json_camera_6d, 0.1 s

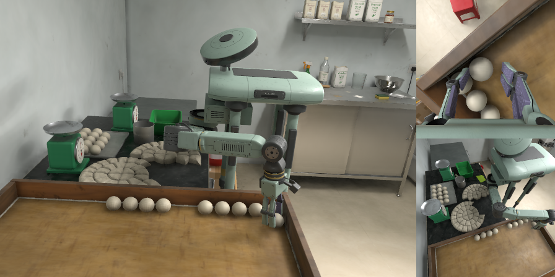R 221 259 1196, 6 93 36, -60 32 -73, 64. Base. Camera 717, 6 -93 -36
{"arm": {"position": [0.221, 0.259, 1.196], "rotation": [0.800, 0.171, -0.575, -0.597, 0.325, -0.734], "gripper": 0.064}, "base": [0.000, 0.000, 0.000]}

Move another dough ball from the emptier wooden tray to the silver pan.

{"arm": {"position": [0.217, 0.267, 1.192], "rotation": [0.799, 0.169, -0.577, -0.598, 0.325, -0.733], "gripper": 0.064}, "base": [0.000, 0.000, 0.000]}
